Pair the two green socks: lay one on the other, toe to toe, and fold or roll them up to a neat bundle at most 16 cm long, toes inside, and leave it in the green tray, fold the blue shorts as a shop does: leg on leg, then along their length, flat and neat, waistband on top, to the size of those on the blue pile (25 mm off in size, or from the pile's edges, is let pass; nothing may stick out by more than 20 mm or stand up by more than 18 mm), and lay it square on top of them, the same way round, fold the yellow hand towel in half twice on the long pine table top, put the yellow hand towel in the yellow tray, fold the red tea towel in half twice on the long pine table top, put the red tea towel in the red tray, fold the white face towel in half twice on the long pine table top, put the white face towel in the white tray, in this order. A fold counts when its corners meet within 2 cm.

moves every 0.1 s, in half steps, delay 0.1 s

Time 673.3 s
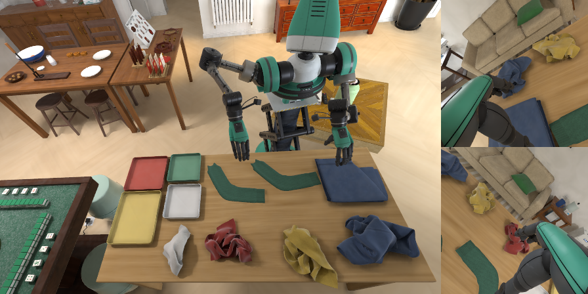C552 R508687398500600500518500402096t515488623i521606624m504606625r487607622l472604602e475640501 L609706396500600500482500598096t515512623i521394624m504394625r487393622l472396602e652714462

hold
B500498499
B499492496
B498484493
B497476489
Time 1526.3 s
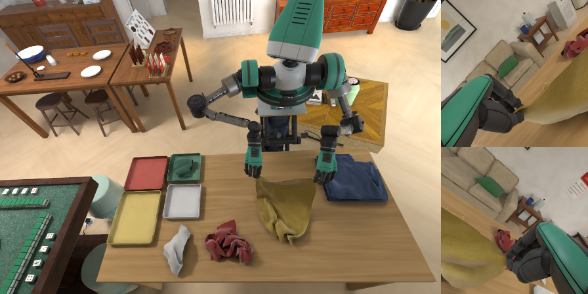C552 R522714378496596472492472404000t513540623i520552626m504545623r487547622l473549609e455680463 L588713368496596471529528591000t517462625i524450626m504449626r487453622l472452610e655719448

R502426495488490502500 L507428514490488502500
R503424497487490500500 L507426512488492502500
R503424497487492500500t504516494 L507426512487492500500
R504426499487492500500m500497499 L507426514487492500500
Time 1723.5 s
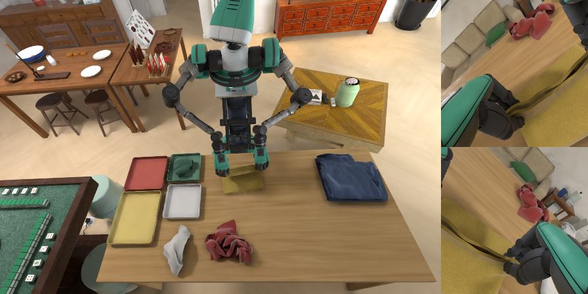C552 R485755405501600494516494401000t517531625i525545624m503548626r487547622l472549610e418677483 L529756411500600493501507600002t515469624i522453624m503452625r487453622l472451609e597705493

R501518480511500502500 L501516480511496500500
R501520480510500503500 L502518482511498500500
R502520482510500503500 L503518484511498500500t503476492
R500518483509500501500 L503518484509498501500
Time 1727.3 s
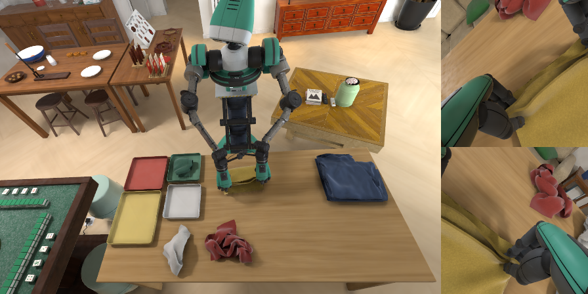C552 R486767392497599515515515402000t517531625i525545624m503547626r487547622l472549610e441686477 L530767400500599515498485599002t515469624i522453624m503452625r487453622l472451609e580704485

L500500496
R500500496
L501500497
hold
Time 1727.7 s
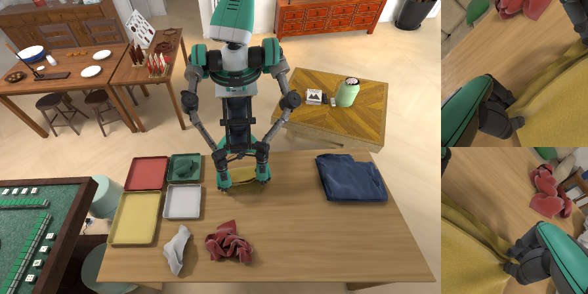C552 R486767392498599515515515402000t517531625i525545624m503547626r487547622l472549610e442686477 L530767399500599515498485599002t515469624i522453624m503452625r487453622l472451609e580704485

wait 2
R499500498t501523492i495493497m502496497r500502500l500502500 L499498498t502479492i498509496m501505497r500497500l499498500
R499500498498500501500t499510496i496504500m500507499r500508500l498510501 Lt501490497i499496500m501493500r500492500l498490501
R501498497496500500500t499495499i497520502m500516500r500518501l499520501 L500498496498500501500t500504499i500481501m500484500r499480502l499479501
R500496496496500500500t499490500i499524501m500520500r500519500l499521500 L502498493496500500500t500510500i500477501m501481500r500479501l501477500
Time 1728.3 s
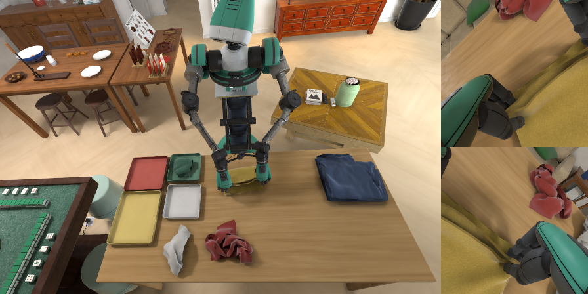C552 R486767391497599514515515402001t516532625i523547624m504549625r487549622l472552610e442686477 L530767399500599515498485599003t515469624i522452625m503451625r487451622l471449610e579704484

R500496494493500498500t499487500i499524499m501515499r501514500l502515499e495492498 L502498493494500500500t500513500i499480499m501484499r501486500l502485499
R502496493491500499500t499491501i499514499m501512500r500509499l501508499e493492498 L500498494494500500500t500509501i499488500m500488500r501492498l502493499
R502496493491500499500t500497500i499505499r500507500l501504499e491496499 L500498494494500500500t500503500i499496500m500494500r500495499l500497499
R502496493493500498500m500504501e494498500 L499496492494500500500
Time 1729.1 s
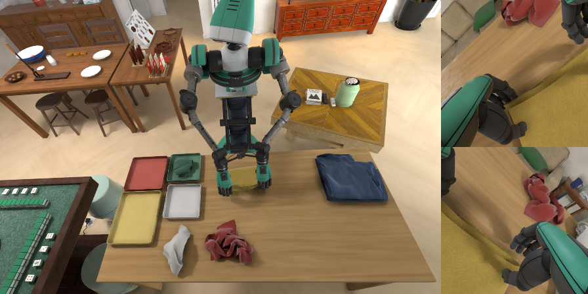C552 R487766388499600504516504401037t515521624i521573625m504573625r487573622l472575609e440685477 L530766395500600508498492600037t515479624i521427625m504428625r487427622l472425609e580704485

L499500498498500501500
hold
hold
hold
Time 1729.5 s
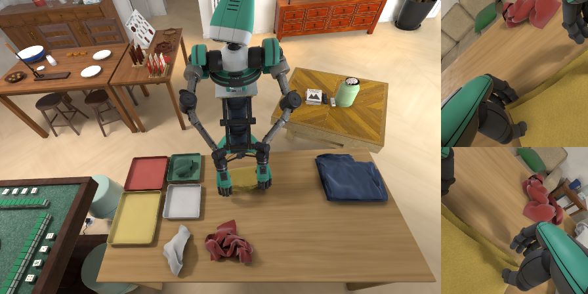C552 R486765388499600503516503401037t515521624i521572625m504573625r487573622l472575609e440685477 L530766395500600506498494600036t515479624i521428625m504428625r488427622l473425609e580704485

R502498499 L500498500
R501498497498500501500 L499498498
R502498493496500500500 L499498492497500499500e499492496
R503498490493500498500 L500498487494500500500
R502498489491500499500 L501498485494500500500
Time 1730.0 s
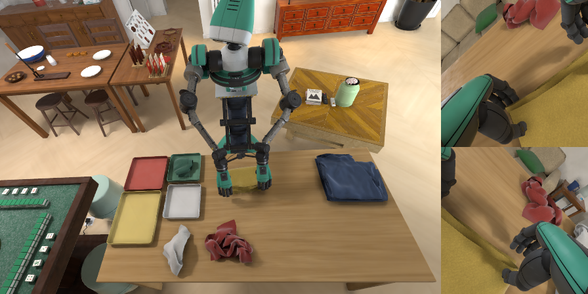C552 R487765387500600501516501401037t515521624i521572625m504573625r487573622l472575609e440685477 L530766394500600505498495600036t515479624i521428625m504428625r488427622l473425609e580704484

R502496489491500499500 L503498484493500498500
R502492489491500499500 L501492485491500499500
R500490489493500498500 L501490485491500499500
R500480489493500498500 L501482487492500501500
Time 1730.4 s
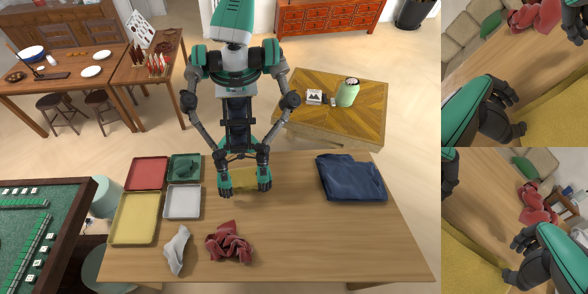C552 R487764384500600495516495401037t515521624i521572625m504573625r487573622l472575609e440685477 L530765390500600500498500600036t515479624i521428625m504428625r488427622l473425609e579703484

R501472491 L502472489492500501500
R500468496496500500500 L504466492492500501500
R496466501493500498500 L504466499493502498500
R490466508493502498500 L508466505493502498500
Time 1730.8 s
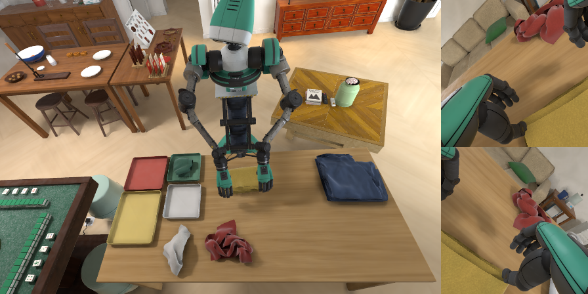C552 R487759382501600491516491402037t515521624i521572625m504573625r487573622l472575609e439683477 L531759388500600494498506600036t515479624i521428625m504428625r488427622l473425609e581702484

R486466514496504500500e465472504 L512466508494502500500
R485468516496504500500 L511468513496504501500
R484472519 L511472513498504501500
R487482516497502499500 L510480509
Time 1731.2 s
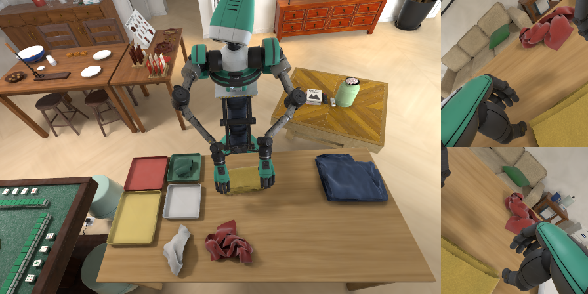C552 R485752385501599486513486402037t515521624i521572625m504573625r487573622l472575609e431678478 L533752390500599490500510599036t515479624i521428625m504428625r488427622l473425609e586701485

R491488510 L507488506500502500500
L503494503
L501498502
hold
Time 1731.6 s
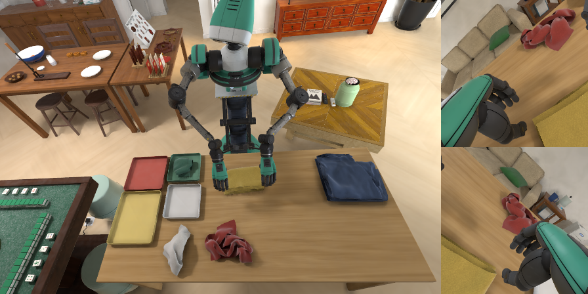C552 R483750387502599485513485402037t515521624i521572625m504573625r487573622l472575609e427676479 L534750391500599490501510599036t515479624i521428625m504428625r488427622l473425609e589701486

hold
R500498500 Lm500493500r500493500l500493500
Lm500490502r501490501l502494500
Lm500490502r501490501l502491499
Lm500490501r500490500l502491498
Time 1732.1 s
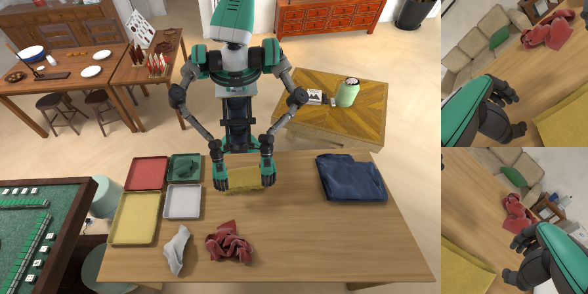C552 R483750387502599486513485402037t515521624i521572625m504573625r487573622l472575609e427676479 L534750391500599490501510599040t515479624i521428625m504420626r488420622l473420610e589701486

Lm500490501r500490500l500491498
Lm500490500r499490500l499492498
Lm500490500r500490499l499492498
Lm500490499r499490499l499492497
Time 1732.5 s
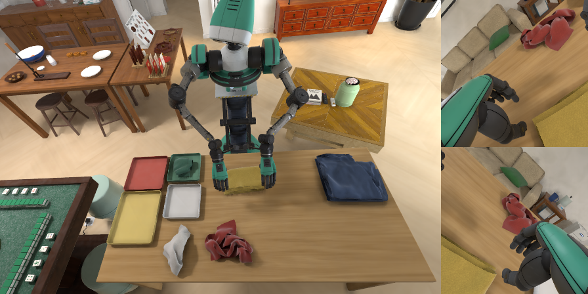C552 R483750387502599486513485402037t515521624i521572625m504573625r487573622l472575609e427676479 L534750391500599490501510599046t515479624i521428625m504409627r488408622l474409607e589701486

Lm500490499r500490498l499492497
Lm500490499r499491498l498493497
Lm500490498r500493499l499495498
Lm500490498r500495499l499496498
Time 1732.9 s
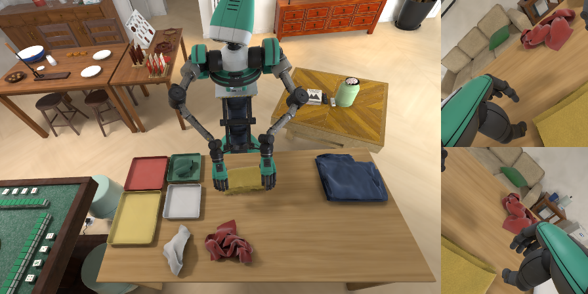C552 R483750387502599486513485402037t515521624i521572625m504573625r487573622l472575609e427676479 L534750391500599490501510599052t515479624i521428625m504396626r487396620l472400604e589701486

Lm500491498r500496500
R501502502503500501500 L498502501500498500500r500496500l499498499
R501508502507500502500 L496506501504494500500l500499500
R503516503514498503500 L491514503511488500500r500497499
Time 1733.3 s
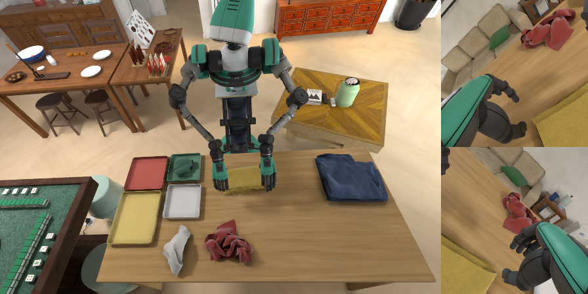C552 R483750387501599487513487402037t515521624i521572625m504573625r487573622l472575609e427676479 L534750391500599490500510599057t515479624i521428625m504386624r487390620l471396602e589701486

R504522505520496503500 L486518503513482501500m500499500r500496499l500499499
R507528506525494504500 L484524504518478502500l499496498
R507530506527492505500 L483526506520474503500
R508530505526494505500 L484526508518476502500l500499500
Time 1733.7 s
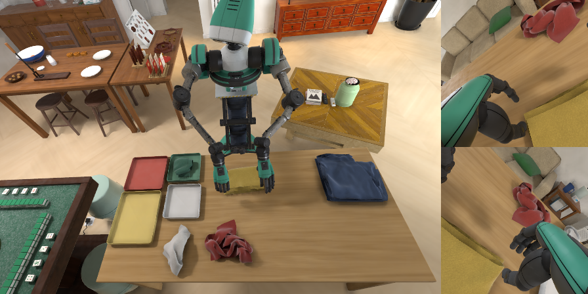C552 R484755388499600503516503401037t515521624i521572625m504573625r487573622l472575609e432678477 L531755392499600502487498599058t515479624i521428625m504385624r487386619l471393601e582701484

R506528504520496503500 L488526507515482501500l500499500
R505526502514496503500 L493522503511488500500
R503522501509498501500 L494520502507492502500
R503520501505500502500 L496520501503494501500
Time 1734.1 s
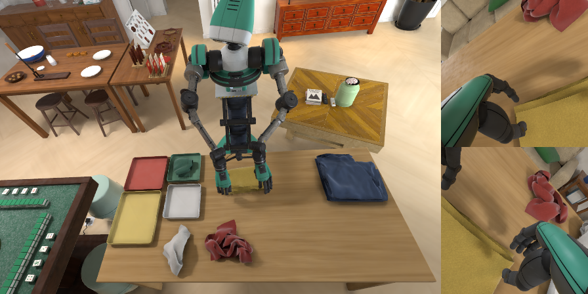C552 R485761390496599517519517403037t515521624i521572625m504573625r487573622l472575609e442683476 L529760393497599511474488596058t515479624i521428625m504385624r487386619l471393601e574701482

R500518500503500501500 L498520501503496501500
R502518499503500501500 L499516498
R500516500503500501500 L499514498502498499500
R503514501503500501500 L498514501
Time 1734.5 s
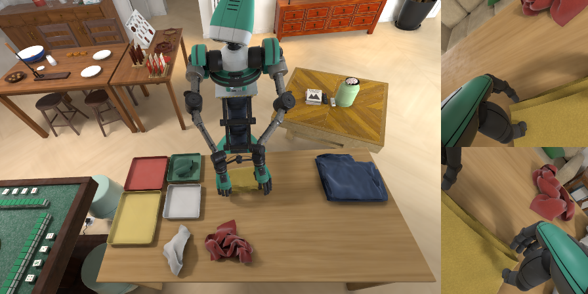C552 R485765390496598520519520404037t515521624i521572625m504573625r487573622l472575609e447686476 L528764393496599513472486595058t515479624i521428625m504385624r487386619l471393601e571702481

R500514500 L500514500
R502512499502500499500 L500514500501498502500
R499510498 L500510500
R502508499 L498508501
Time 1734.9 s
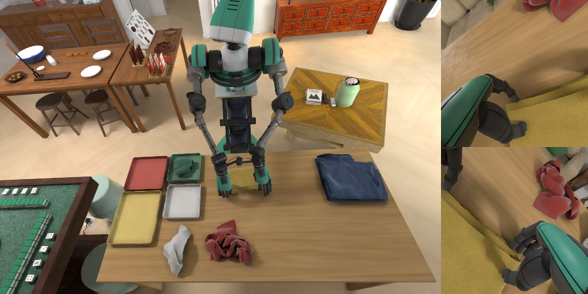C552 R485768390496598521519522404037t515521624i521572625m504573625r487573622l472575609e452689477 L528768393495599514471485594058t515479624i521428625m504385624r487386619l471393601e569703482

R500506500
L500504500
R500502500501500502500 L500502500
hold
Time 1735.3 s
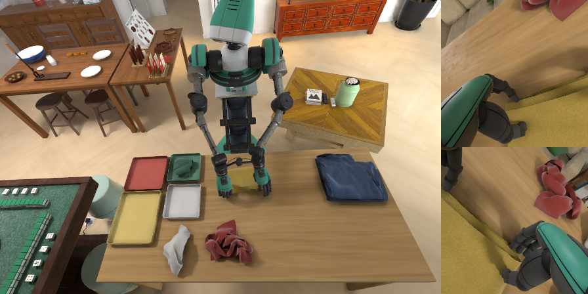C552 R485769390496598521519522404036t515521624i521572625m504572625r487573622l472575609e454690477 L528769393495599514471485594057t515479624i521428625m504385624r487386619l471393601e568703482

Rt500501500i501501501
R500502500
hold
hold
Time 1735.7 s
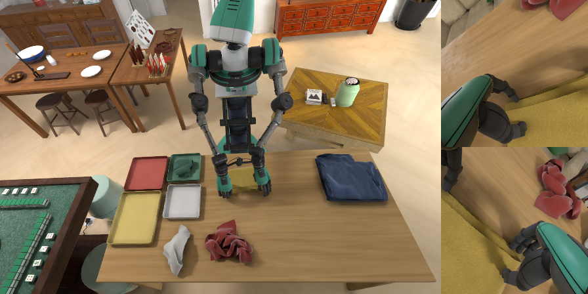C552 R485769389495598521519522404036t515521624i521571626m504572625r487573622l472575609e455690477 L528769393495599514471485594057t515479624i521428625m504385624r487386619l471393601e568703482

Lt501497500
Ri500502500 Lt501490501
hold
Lt501489500
Lt501487499
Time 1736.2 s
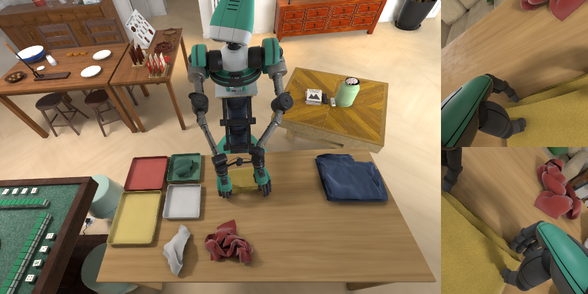C552 R485769389495598521519522404036t515521624i521571625m504572625r487573622l472575609e455690477 L528769394495599514471485594051t516472625i521428625m504385624r487386619l471393601e568703482

Ri500502500
hold
Ri500503500
hold
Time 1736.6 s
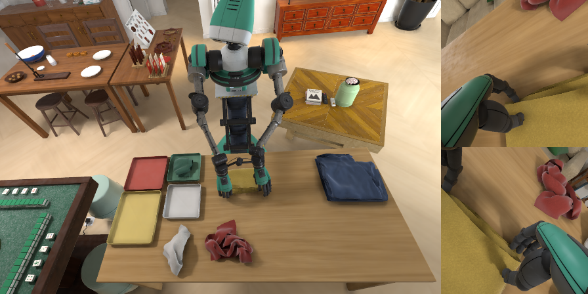C552 R486769389495598521519522404036t515521624i521572625m504572625r487573622l472575609e455690477 L528769394495599514471485594041t516462625i521427625m504385624r487386619l471393601e568703482

Rt500501500
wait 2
Rt500510501
hold
Rt501511500
Rt501510499
hold
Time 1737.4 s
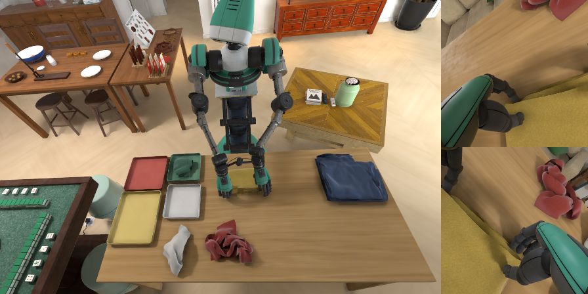C552 R486769390495598521519522404029t515529626i521573625m504572625r487573622l472575609e455690477 L528768394495599514471485594041t516462625i521427625m504385624r487386619l471393601e568703482

hold
hold
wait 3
R499500498 L502500499
R499496498497500499500 L502496499
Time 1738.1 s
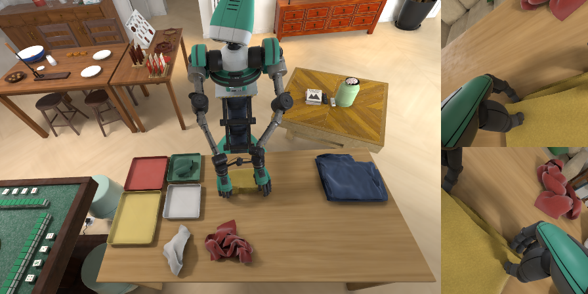C552 R486769390495598521519522404024t516533625i521573625m504573625r487573622l472575609e455690477 L528768394495599514471485594041t516462625i521427625m504385624r487386619l471393601e568703482

R501494497 L501494497499500498500e507492495
R499490496496500500500 L501490497497500499500e507492497
R499486498495500498500 L499484498496500500500e508496499
R499478498493500498500 L499480498495500498500
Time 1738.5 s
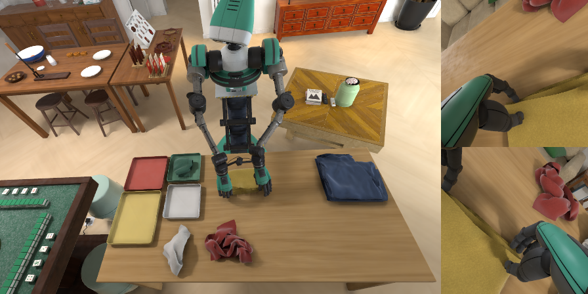C552 R486768389496598519519519404023t516536625i521574625m504573625r487573622l472575609e452689477 L528767393496599513471487595040t516461624i521427625m504385624r487386619l471393601e569702481

R499480503493500498500 L501480497495500498500
R496474501491500499500i500500501e458472496 L503476497493502498500
R493474503490502497500e454468498 L506474500490504497500
R486468503489502498500 L511470500489508498500
